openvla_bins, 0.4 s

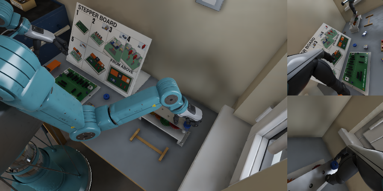R 162 107 764, -9 58 81, 99 16 0, 35, tips 15 12 124, 15 81 125, 6 43 74. L -389 -174 834, -7 58 81, -95 22 -24, 96, tips 15 12 123, 21 -106 124, 4 -106 125. Base. Camera 786, 7 -58 -81

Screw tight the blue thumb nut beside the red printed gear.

128 128 128 128 128 128 64 129 131 128 128 122 128 128 128 128 128 128 128 128 128 128 255 128 128 128 128 128 128 128 128 128 128 128 128
